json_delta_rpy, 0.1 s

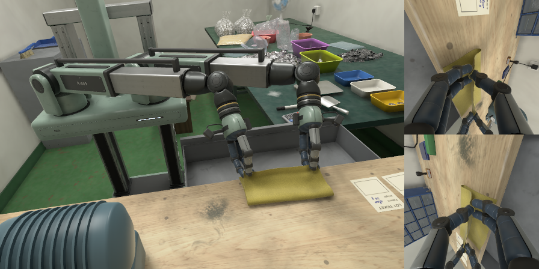R 554 433 943, 72 13 -68, -67 -12 -73, 0, tips 0 -3 145, 12 9 146, -12 8 146. L 567 596 945, 71 -19 -68, 65 -17 74, 0, tips 0 5 147, 12 -7 148, -12 -5 148. Camera 1004 300 1369, -83 5 -55, 12 99 -9

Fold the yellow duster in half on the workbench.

{"right": {"position": {"x": -1.5, "y": -0.2, "z": -2.9}}, "left": {"position": {"x": -1.5, "y": -0.1, "z": -3.0}}}
